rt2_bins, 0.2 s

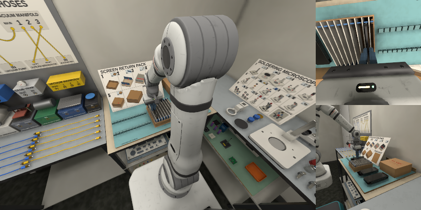R 437 -34 92, 0 0 -100, 0 100 0, 6. Base. Head -23 46. Camera -3 119 612, 64 -27 -72, -39 -92 0

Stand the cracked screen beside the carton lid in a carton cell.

0 128 128 123 128 128 128 244 128 128 128 128 128
